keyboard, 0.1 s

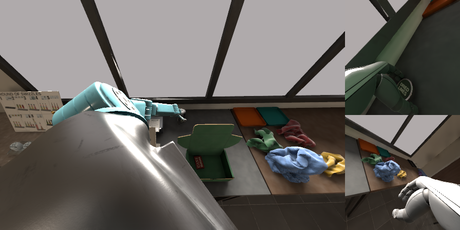R 480 486 -74, 8 100 5, 84 -9 53, 32, tips 15 23 124, 21 70 125, 4 70 125. L 72 732 594, 0 100 0, -48 0 -88, 79, tips 15 0 125, 21 -94 126, 4 -94 125. Base. Head 57 49. Camera 1599, 0 75 66, 100 0 0

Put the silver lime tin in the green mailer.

R> x1 L> x8 thumb 0 -1 0 index 0 1 0 middle 0 1 0
